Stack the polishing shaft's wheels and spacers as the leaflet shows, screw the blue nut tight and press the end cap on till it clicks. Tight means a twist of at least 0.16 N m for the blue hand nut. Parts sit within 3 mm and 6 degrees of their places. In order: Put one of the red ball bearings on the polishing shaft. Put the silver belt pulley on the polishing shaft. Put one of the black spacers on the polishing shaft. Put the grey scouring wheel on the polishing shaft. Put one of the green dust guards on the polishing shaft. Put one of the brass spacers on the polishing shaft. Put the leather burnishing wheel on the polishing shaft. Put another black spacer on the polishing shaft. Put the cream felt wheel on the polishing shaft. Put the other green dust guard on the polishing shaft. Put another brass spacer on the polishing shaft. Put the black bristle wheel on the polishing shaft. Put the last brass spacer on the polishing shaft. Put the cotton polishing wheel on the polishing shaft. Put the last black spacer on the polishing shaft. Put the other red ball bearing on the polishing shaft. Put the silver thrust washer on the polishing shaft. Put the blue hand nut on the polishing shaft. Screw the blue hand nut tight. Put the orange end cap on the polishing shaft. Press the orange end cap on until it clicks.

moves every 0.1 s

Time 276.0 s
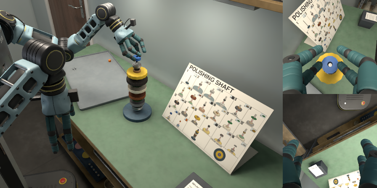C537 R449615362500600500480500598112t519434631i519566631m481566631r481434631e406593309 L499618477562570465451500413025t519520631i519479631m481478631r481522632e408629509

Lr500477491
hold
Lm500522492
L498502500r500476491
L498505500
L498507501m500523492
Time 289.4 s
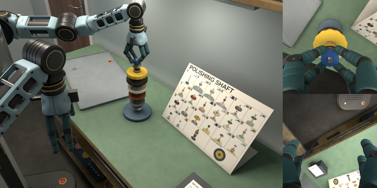C537 R449615362500600500480500598112t519434631i519566631m481566631r481434631e406593309 L497625478500600500591501458012t519515631i519487630m481486630r481514631e424592488

L497499501500545499500t500476486i500534478m500535477r500465477
L497499501500562499500t500478488i500532479
L498498501500568500500t499480490i500531480m500531480r500469480
L498498501500570500500t499481490i500530481m500530481r500469481
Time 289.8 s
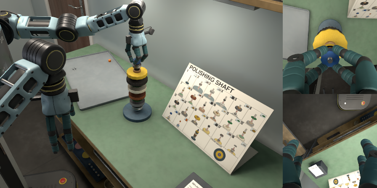C537 R450615362500600500480500598112t519434631i519566631m481566631r481434631e406593309 L497625478500600501551500414006t520511629i519489629m481489629r481511629e424593489

L498498501500570500500t498482491i500529482m500529482r500470482
L498498501499571500500i500528482r500471482e499494506
L498498501499571500500t498483492i500528483m500528483r500471483
L497498501499570500500r500472483
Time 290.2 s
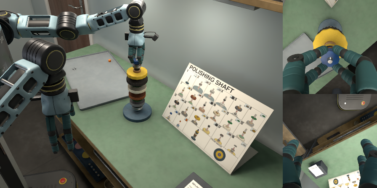C537 R449615362500600500480500598112t519434631i519566631m481566631r481434631e406593309 L497625478500600500471500404007t520512629i519489629m481488629r481512629e424591490

L497498501499570500500i500527484m500527484
L497498501500570500500
L497498501500571500500t499483492i500526484m500526485r500473484
L497499501500570500500
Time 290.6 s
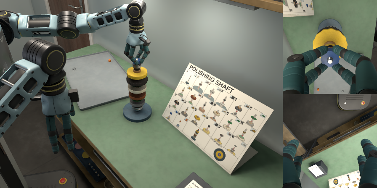C537 R450615362500600500480500598112t519434631i519566631m481566631r481434631e406593309 L497625478500600500410500456007t520512629i519489629m481488629r481512629e424591491

L497499501499570500500t499484492i501526485r501473485
L497499501499570500500
L497498501499571500500m501525485r501474485
L497498501500571500500m501525486r501474485
